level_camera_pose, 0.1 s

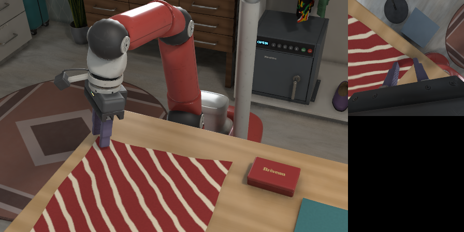R -176 618 733, -18 98 -9, -46 0 89, 36. Camera 1520, -2 61 79, 100 3 0
R456654433482598491454500589036

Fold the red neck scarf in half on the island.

R456655433482598491454500589036
